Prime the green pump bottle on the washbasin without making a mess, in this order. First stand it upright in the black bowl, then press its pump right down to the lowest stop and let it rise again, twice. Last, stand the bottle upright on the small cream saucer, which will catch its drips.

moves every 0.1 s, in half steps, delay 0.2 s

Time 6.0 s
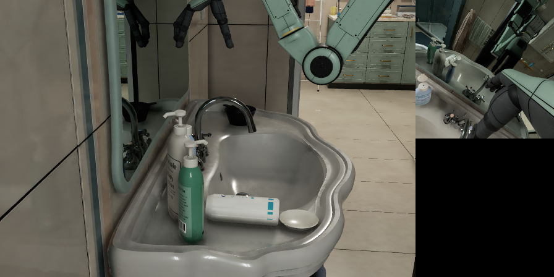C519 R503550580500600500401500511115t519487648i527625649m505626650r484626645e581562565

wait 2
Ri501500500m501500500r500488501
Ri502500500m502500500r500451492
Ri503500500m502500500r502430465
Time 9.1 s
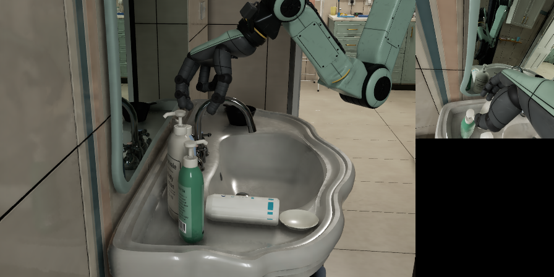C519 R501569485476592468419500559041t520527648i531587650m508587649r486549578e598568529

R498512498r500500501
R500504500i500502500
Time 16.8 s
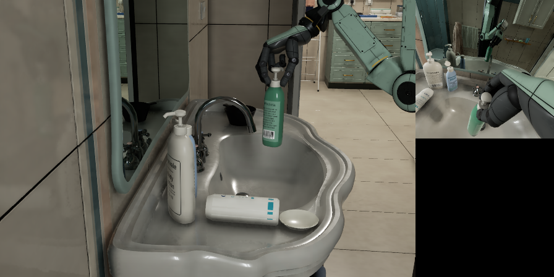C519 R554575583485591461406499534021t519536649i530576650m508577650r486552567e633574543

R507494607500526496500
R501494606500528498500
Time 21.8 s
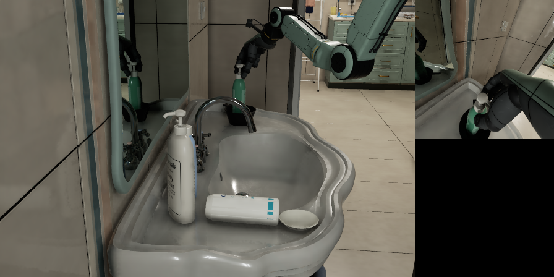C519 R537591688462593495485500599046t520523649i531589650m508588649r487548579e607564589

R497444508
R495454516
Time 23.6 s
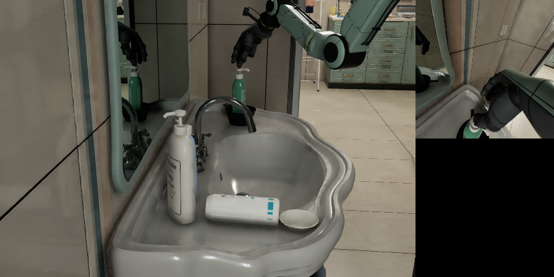C519 R534584696462592494485501599046t522524649i531589650m508588649r487548579e603559598

R496492498t493500500
R496478500
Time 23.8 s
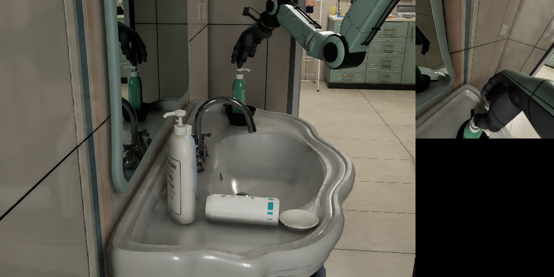C519 R535583696462592493485501599046t521524649i531589650m508588649r487548579e603559598

R500476500t495500500
R502482498
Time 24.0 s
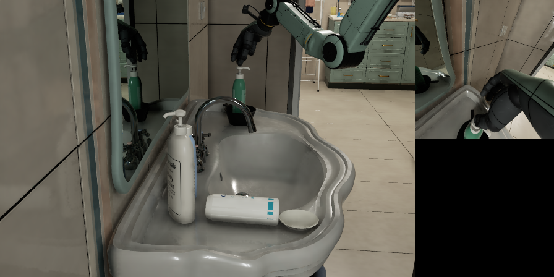C519 R534581696462592494485501599046t518523649i531589650m508588649r487548579e602559599

R500488498t502500500
R498496500t504500500
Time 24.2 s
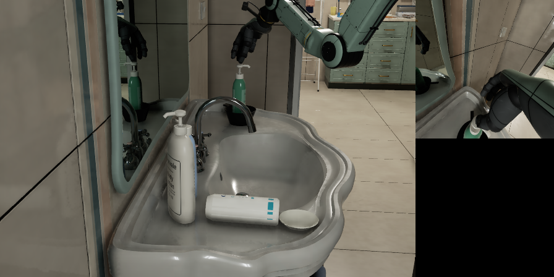C519 R534579696463593494485500599046t515523649i531589650m508588649r487548579e602558599

R500504500t504500500
R500514500
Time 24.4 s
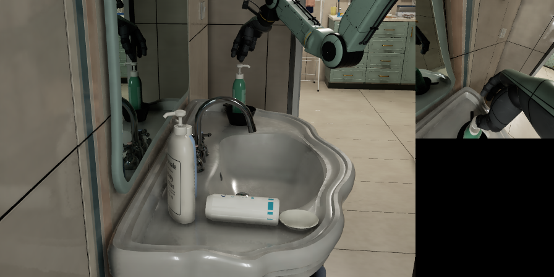C519 R534578696463593494485500599046t517523649i531589650m508588649r487548579e602558599

R500524500
R500528500
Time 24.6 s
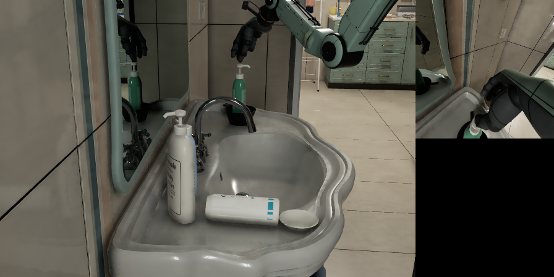C519 R534579696463593494485500599046t519524649i531589650m508588649r487548579e602558599

R500530498
R500532498
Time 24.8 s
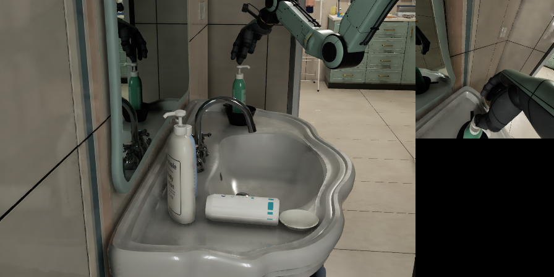C519 R534582696462592494485500599046t520524649i531589650m508588649r487548579e603559598

R500532498
R498526500
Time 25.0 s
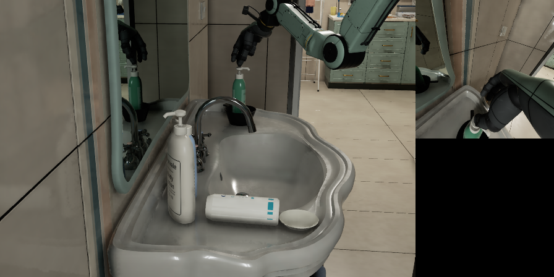C519 R534584696462592494485500599045t521524648i531589650m508588649r487548579e603559598

hold
Rt495499500
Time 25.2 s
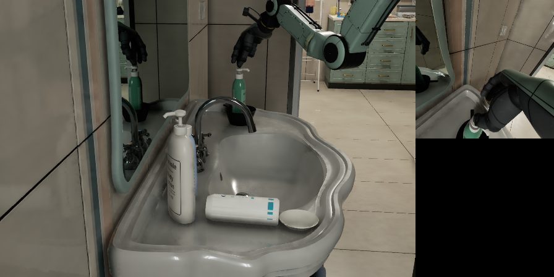C519 R535584696462592494485500599045t523524648i531589650m508588649r487548579e603559598

hold
R496522498t494499501
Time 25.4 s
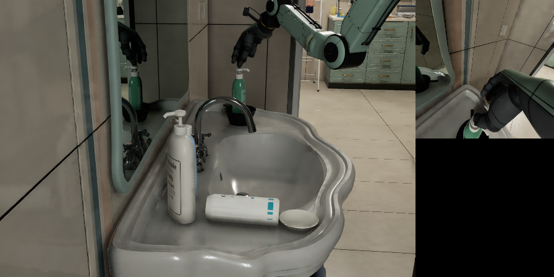C519 R535584696462592494485500599045t523524648i531589650m508588649r487548579e603559598

R498504498502502500500t494499501
R498486498t494499501
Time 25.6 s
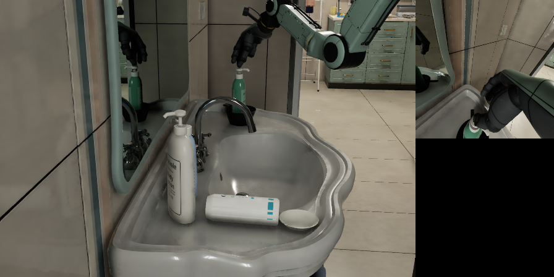C519 R535584696462592494485501599046t522524648i531589650m508588649r487548579e603559598

R498470496502500502500t495499500
R499464490502500504500
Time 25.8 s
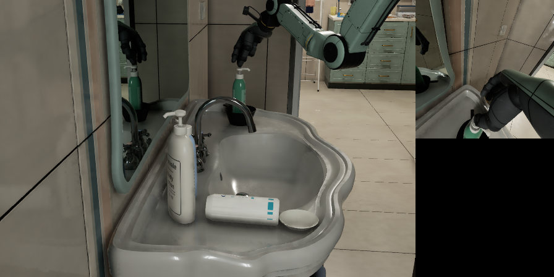C519 R534582696462592494486501599046t520524649i531589650m508588649r487548579e603559598

R504476474500500504500t498499500
R505492460500500504500t502500500
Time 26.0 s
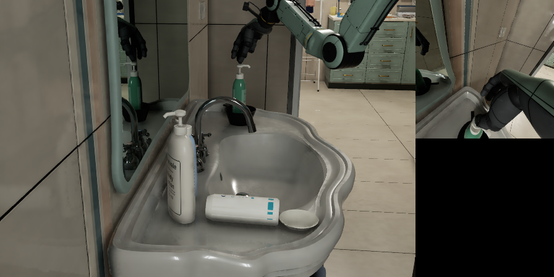C519 R534579695461592494486500599046t517523649i531589650m508588649r487548579e603559598

R505520462t503500500
R504544476500498502500
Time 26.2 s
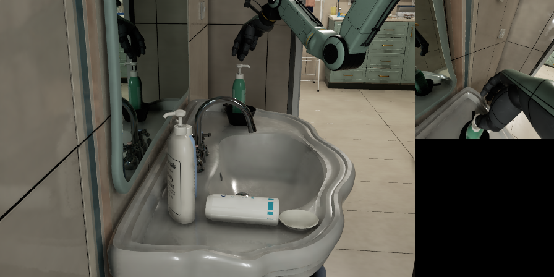C519 R535577691459591494486500599046t516523649i531589650m508588649r487548579e604561595

R501562490
R500566500t501500500
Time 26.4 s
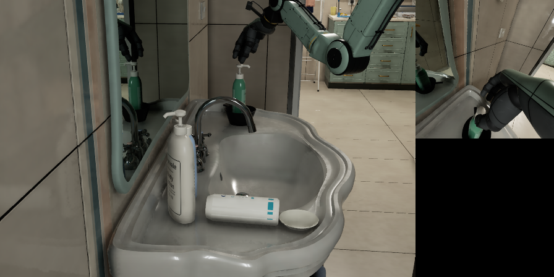C519 R535581688459591494485500599046t518523649i531589650m508588649r487548579e606563592

R500552500
R502530498
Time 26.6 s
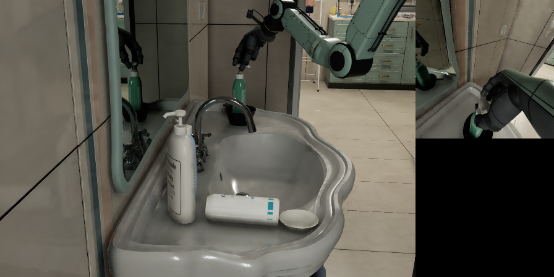C519 R535589688458591493485500599046t519523649i531589650m508588649r487548579e607564590

R500516498
R500508500
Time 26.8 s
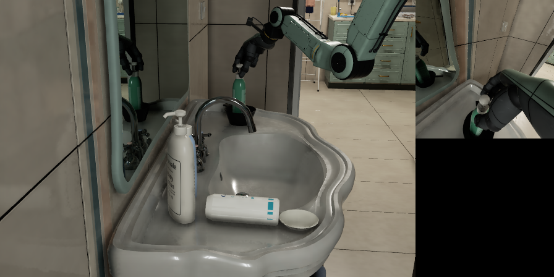C519 R535592688458591493485500599046t519523649i531589650m508588649r487548579e607565589

R500504500
hold
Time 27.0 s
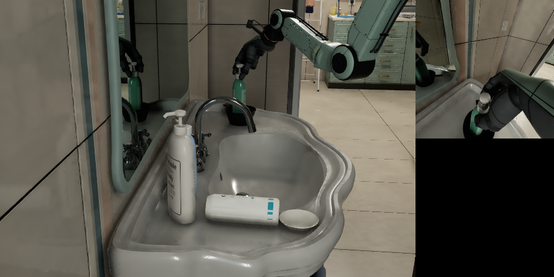C519 R535593687458591494485500599046t519523649i531589650m508588649r487548579e607565588

hold
hold
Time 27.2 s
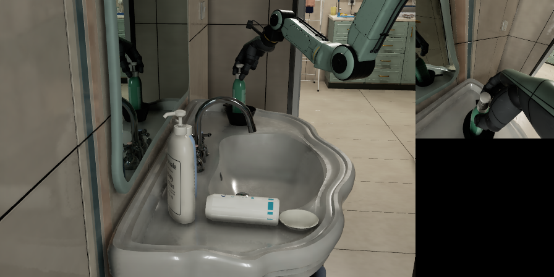C519 R535594688458591494485500599046t519523649i531589650m508588649r487548579e608565588

Rt500504499i500498500m500497500
Rt500506499i500496500m500496500
Rt500505500m500496500
